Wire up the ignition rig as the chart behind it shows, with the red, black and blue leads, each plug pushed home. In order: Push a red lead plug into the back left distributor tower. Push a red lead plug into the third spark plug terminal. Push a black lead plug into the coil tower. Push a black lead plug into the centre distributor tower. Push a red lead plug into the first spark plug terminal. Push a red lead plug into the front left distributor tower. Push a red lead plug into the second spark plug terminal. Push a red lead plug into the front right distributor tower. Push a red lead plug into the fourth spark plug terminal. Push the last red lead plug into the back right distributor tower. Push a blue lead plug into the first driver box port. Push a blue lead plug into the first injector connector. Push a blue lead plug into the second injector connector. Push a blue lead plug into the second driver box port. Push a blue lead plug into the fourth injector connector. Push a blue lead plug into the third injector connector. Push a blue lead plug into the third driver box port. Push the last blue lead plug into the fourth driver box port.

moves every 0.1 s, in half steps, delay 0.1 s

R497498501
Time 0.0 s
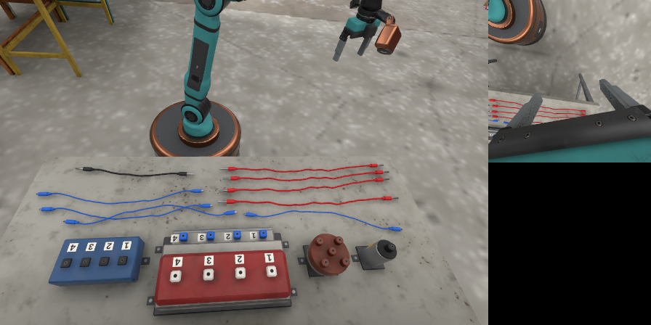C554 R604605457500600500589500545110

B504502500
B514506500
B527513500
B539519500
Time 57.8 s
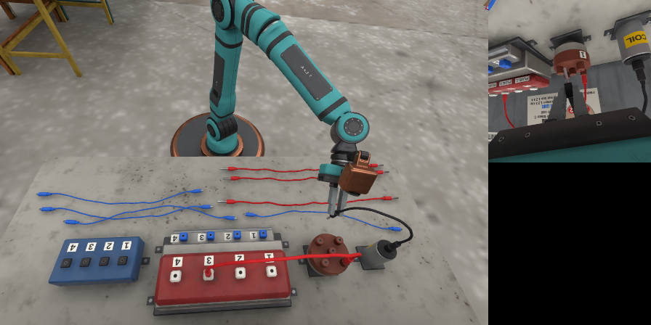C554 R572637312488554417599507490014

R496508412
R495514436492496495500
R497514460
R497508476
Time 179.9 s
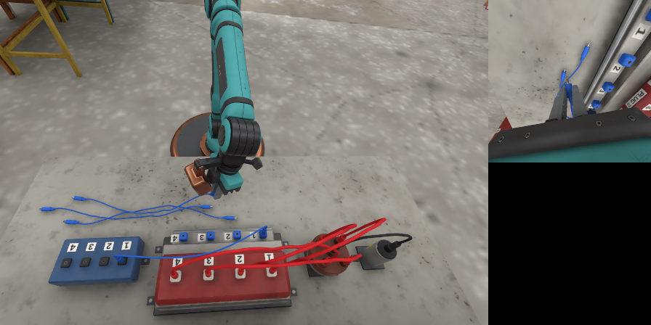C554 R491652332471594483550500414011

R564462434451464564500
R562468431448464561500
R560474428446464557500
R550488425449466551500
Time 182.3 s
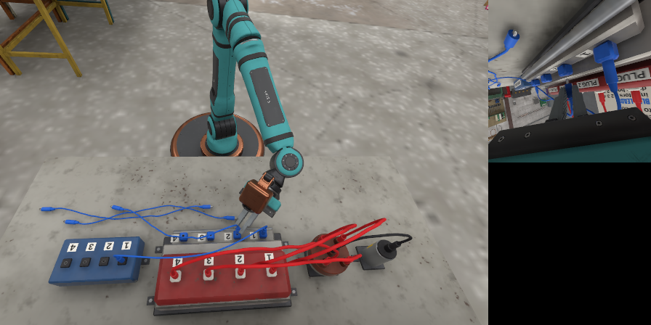C554 R507654307444541428579500438011

R500510503
R498510501
R498510501
R501512502
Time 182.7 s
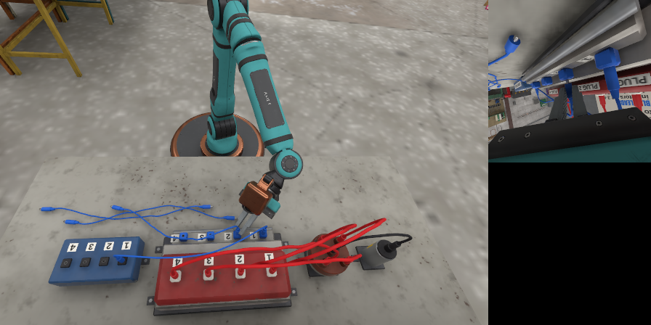C554 R507656307444540428579500438011

R501514502
R501518502
R501520502
R500522500
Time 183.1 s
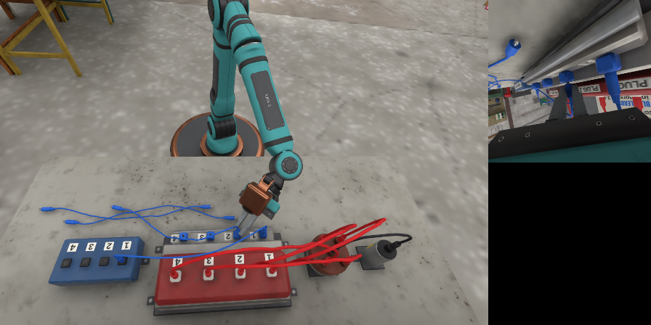C554 R507658307443540428579500438011

hold
R500498500500500500500
R500498500503500498500
hold
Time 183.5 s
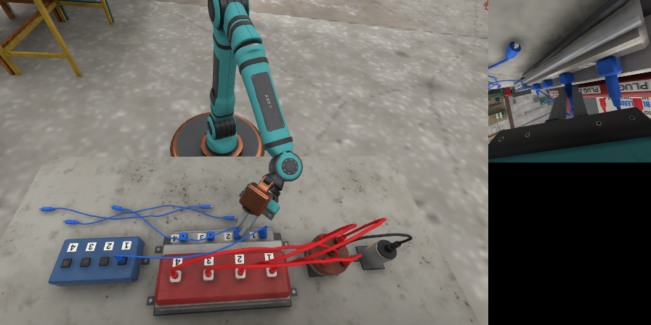C554 R507658307443539428578500438011

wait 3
R501498502
hold
R501500502
R501502502
hold
hold
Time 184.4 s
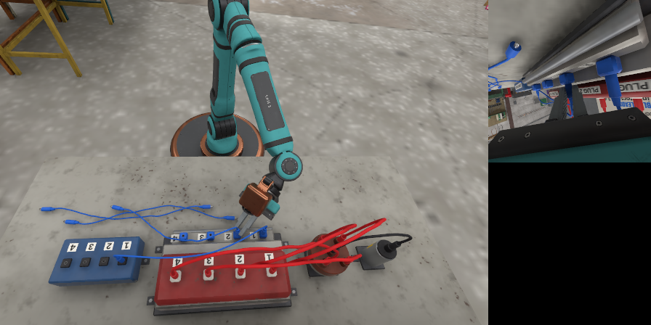C554 R507658307443540428578500438011

R500498503500500500500
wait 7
R500498503500500500515
R500498503500500500513
hold
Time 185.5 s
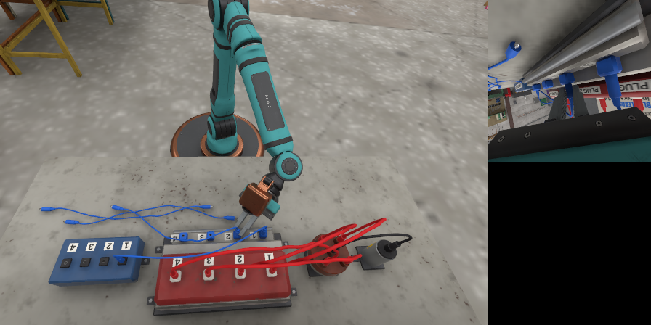C554 R507658307443540428578500438024

R506492508502500499500
R516488520
R534476542
R549462566
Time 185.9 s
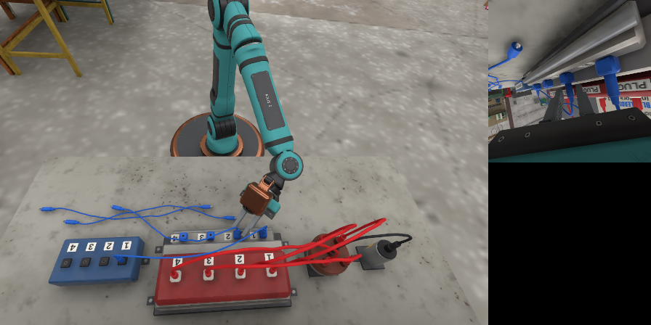C554 R508658308443540428578500438024

R552450589502498499500
R543442606503494498500
R504450599511484491500
R450464576522468486500
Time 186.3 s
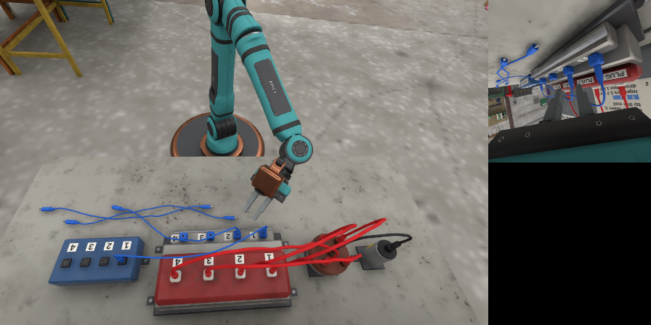C554 R516651320444541428579500439024

R417482549530458483500
R409490530531454481500
R423494522530456484500
R432492516529458486500
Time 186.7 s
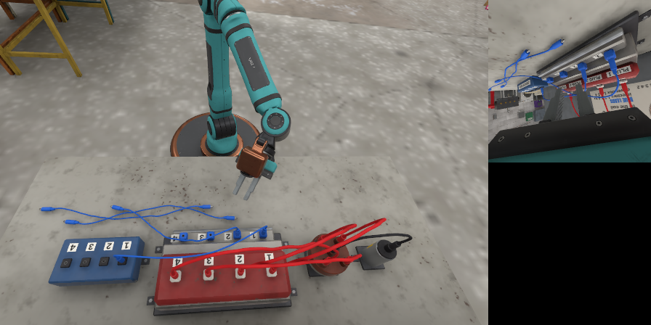C554 R506647330462555426589501455024

R436492514528460490500
R438490512529460492500
R438492510529462493500
R436494509530460495500
